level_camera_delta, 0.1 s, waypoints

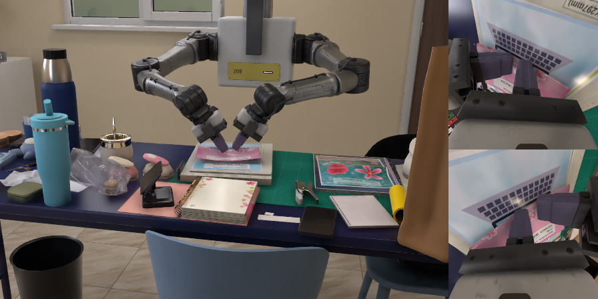R 0 441 1397, 55 83 -3, 83 -55 -5, 0. L 42 435 1404, -54 84 3, 84 54 -5, 0. Camera 1244, 0 31 95, 100 -1 0

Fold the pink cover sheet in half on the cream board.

R500508502500500502500 L499510502500500500501
